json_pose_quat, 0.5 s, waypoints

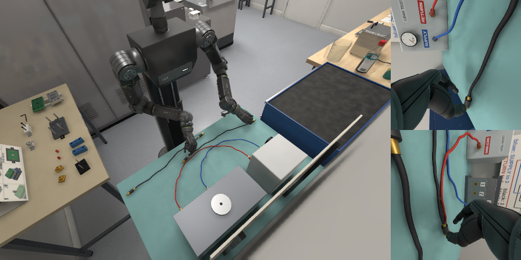R 338 -118 37, 18 -69 -70, 97 25 0, 10, tips 13 24 104, 13 57 105, 6 36 62, -9 34 55, -18 33 50. L 385 325 37, 11 71 -69, -99 15 0, 15, tips 12 -20 104, 13 -59 105, 6 -36 62, -8 -33 56, -18 -33 50. Base. Camera 824 -344 921, -53 32 -79, 58 81 -6
{"right": {"position": [0.338, -0.118, 0.037], "rotation": [0.307, 0.565, 0.728, -0.237], "gripper": 0.010, "thumb": [0.013, 0.024, 0.104], "index": [0.013, 0.057, 0.105], "middle": [0.006, 0.036, 0.062], "ring": [-0.009, 0.034, 0.055], "little": [-0.018, 0.033, 0.050]}, "left": {"position": [0.385, 0.325, 0.037], "rotation": [0.297, -0.599, 0.698, 0.257], "gripper": 0.015, "thumb": [0.012, -0.020, 0.104], "index": [0.013, -0.059, 0.105], "middle": [0.006, -0.036, 0.062], "ring": [-0.008, -0.033, 0.056], "little": [-0.018, -0.033, 0.050]}, "base": [0.000, 0.000, 0.000]}

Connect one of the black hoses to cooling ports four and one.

{"right": {"position": [0.339, -0.124, 0.012], "rotation": [0.306, 0.565, 0.729, -0.237], "gripper": 0.001, "thumb": [0.013, 0.028, 0.103], "index": [0.013, 0.052, 0.104]}, "left": {"position": [0.386, 0.331, 0.012], "little": [-0.018, -0.033, 0.049]}}
